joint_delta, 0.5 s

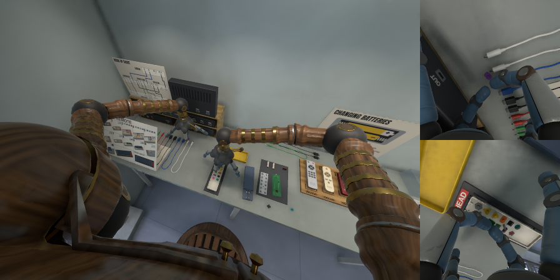R joints 11 79 -112 102 74 -71 -70, 523 109 55, 0 0 -100, -97 24 0, 1, tips 0 -10 163, 121 0 174, -1 10 162, -121 0 174. L joints 60 79 -111 90 78 -69 60, 674 416 40, -1 0 -100, -91 -42 1, 7, tips 0 13 163, 146 0 157, 0 -13 163, -144 0 159. Torso joints 403. Base. Head 20 52. Camera 109 29 841, 58 21 -79, 34 -94 0

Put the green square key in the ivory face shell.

R472479490507473499518499t500502498i501500500m500496497r499500500 L500500500500500500500499t500499500i499500500m500500500r498500498 B500500500 E499500
